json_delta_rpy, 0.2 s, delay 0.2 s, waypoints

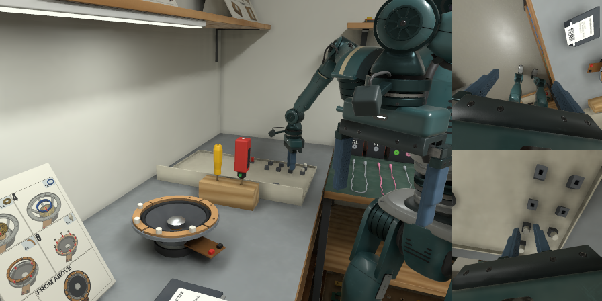R -125 -620 36, -1 0 -100, -48 -88 0, 28. L 457 120 335, 0 0 -100, 0 -100 0, 110. Base. Camera 852 353 524, -53 -79 -30, -83 55 2

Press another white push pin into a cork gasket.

{"right": {"position": {"x": 0.1, "y": 0.0, "z": -0.5}, "rotation": {"roll": 0.4, "pitch": -0.1, "yaw": 0.0}, "grip": 0.00}}
